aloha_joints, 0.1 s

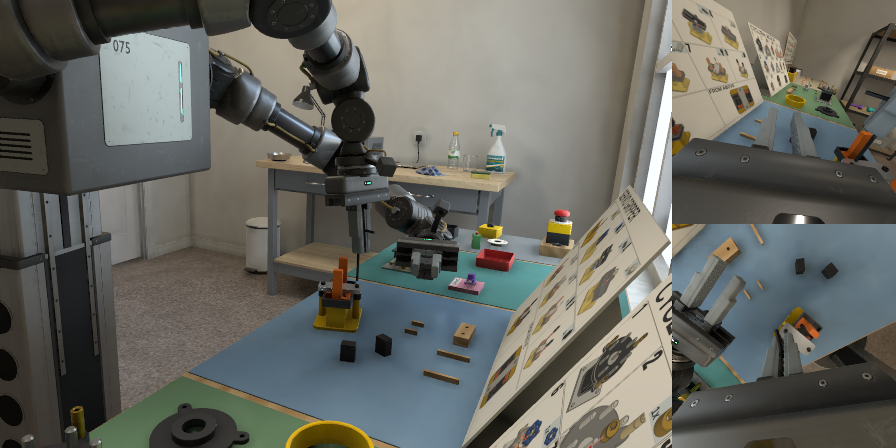R joints 107 -21 -113 83 -68 13 42, 464 102 140, 13 -7 -99, -48 -88 0, 4. L joints 54 39 -82 77 -4 48 -125, 575 104 112, 9 -100 0, -100 -9 0, 21. Torso joints 737. Base. Camera 654 -676 361, -28 93 -23, 95 30 4
[0.942, 0.684, -1.438, 1.347, -0.078, 0.836, -2.179, 0.19, 1.870, -0.364, -1.977, 1.446, -1.194, 0.231, 0.731, 0.03, 0.737, 0.000, 0.000, 0.000]

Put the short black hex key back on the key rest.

[0.942, 0.684, -1.438, 1.346, -0.078, 0.836, -2.179, 0.19, 1.871, -0.363, -1.979, 1.440, -1.193, 0.235, 0.723, 0.00, 0.737, 0.000, 0.000, 0.000]
